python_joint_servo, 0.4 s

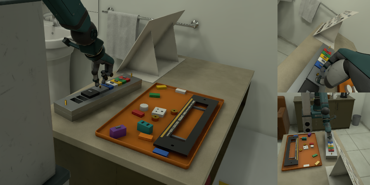R joints 89 29 109 5 14, 89 -580 77, 15 -2 -99, -19 -98 -1, 6, tips 15 31 124, 16 62 125, 6 43 74. Torso joints 559. Base. Camera -443 174 475, 40 -81 -43, -88 -47 6
arm.servo_j([1.562, 0.506, 1.905, 0.080, 0.246])
arm.gripper.move(0.006)
arm.move_thumb(0.015, 0.031, 0.124)
arm.move_index(0.016, 0.062, 0.125)
arm.move_middle(0.006, 0.043, 0.074)
torso.move(0.559)
base.move(0.000, 0.000, 0.000)

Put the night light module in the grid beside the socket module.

arm.servo_j([1.560, 0.507, 1.904, 0.080, 0.247])
base.move(-0.028, 0.000, 0.000)
